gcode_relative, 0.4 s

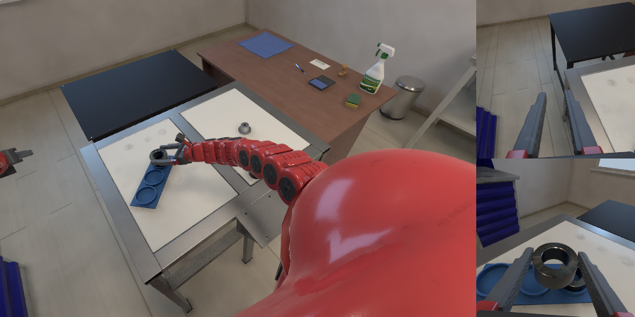R 780 -169 123, 74 58 -34, 62 -79 0, 66. L 888 177 273, 76 -16 -62, -18 -98 3, 27. Camera 146 -48 797, 50 -40 -77, -62 -78 0

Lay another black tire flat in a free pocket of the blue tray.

T1 G91 G1 X-40.6 Y75.1 Z-30.2 A0.1 B-0.2 C10.7 S56.1
